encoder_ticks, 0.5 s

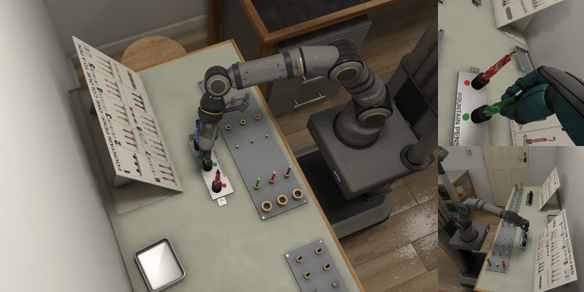R joints 20 26 7 75 33 65 -74, 559 -27 957, 0 0 -100, 64 77 0, 0, tips 11 33 104, 18 51 106, 3 40 103. Torso joints 431. Base. Camera 776 476 2148, -19 -39 -90, -92 38 3
2276,2348,2132,2900,2422,2790,1202,0,11,33,104,18,51,106,3,40,103,431,0,0,2048

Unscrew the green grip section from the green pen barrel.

2272,2339,2132,2903,2420,2788,1214,8,11,30,104,19,56,106,3,45,104,431,0,0,2048
